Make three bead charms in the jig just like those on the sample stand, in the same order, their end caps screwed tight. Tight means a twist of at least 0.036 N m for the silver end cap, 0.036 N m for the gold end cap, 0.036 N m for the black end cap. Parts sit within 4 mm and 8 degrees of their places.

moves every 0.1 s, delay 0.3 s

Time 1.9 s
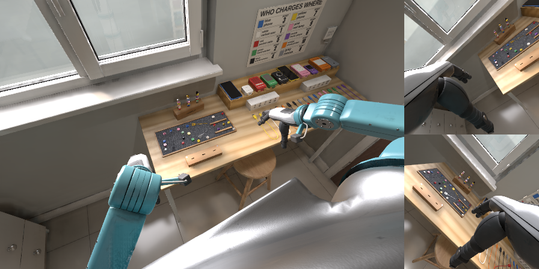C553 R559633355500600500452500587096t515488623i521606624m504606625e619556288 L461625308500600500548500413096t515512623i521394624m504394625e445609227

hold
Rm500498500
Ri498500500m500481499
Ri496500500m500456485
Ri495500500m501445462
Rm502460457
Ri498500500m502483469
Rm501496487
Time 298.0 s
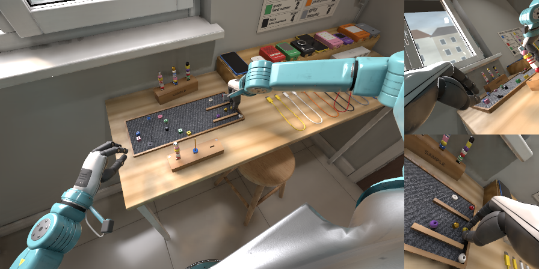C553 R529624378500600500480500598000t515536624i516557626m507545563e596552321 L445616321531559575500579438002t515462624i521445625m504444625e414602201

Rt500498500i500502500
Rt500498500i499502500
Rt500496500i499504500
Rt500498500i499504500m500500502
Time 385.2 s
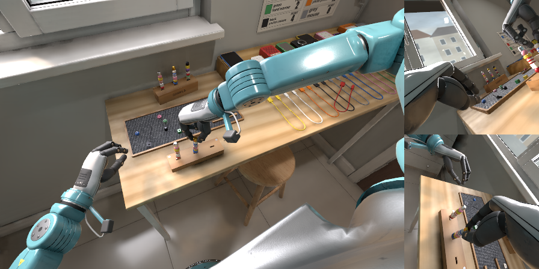C553 R497605327501600500408501539001t515535624i517556625m506545562e589537327 L445616320531559575500579438002t515462624i521445625m504444625e414602201

R499499500500518500500
R500500500500519500500
R500500499500519500500
R500500499500519500500
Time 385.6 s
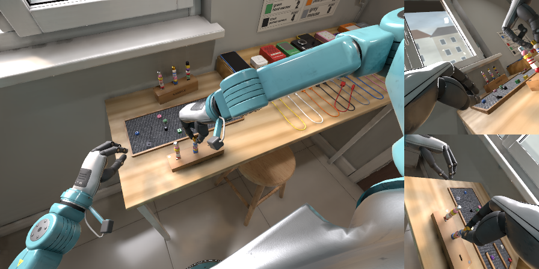C553 R497604328501600500422501562000t516535624i516556625m506545562e586539328 L446615320531559575500579438002t515462624i521445625m504444625e413601200

R500500500500518500500e482502506
R501501500500518499500 Le501499500
R501501500500519499500
R500500500500519500500
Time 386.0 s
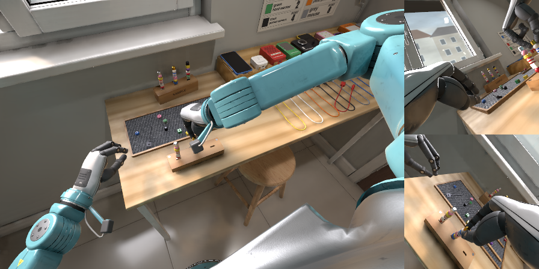C553 R497604327500600499442501581000t516535624i516556625m506545562e580542330 L446615320531559575500579438002t515462624i521445625m504444625e413601200

R499500500500518500500
R499500500500515499500
R500499499501511499500
R501500499500506500500
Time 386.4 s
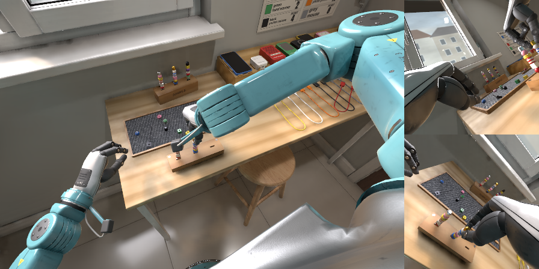C553 R497605327500600499465501594000t516535624i516556625m506545562e573543332 L446616320531559575500579438002t515462624i521445625m504444625e414602201

R500500500500502500500
hold
hold
hold
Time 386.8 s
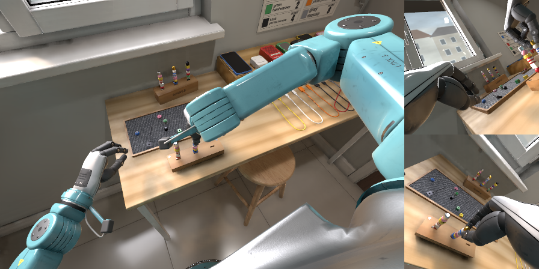C553 R497604327501600499478501598000t516535624i516556625m506545562e568545333 L446615320532559575500579438002t515462624i521445625m504444625e414602200

Rt501504499i500496499
Rt499500500i500499500
Rt500499500i500501500
Rt500498500i500501500
Rt500498500i500502500
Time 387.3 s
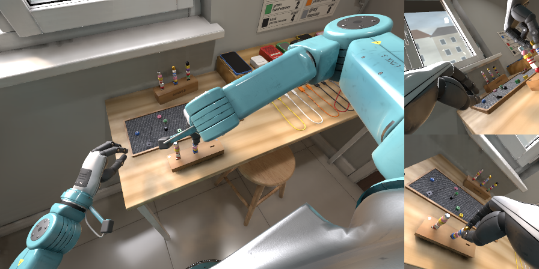C553 R497604327501600499479501598001t516535624i516557625m506545562e567545333 L446615320531559575500579438002t515462624i521445625m504444625e414602200

Rt500498500i500503500
Rt500495500i499507500m500499504
hold
Rm500499508
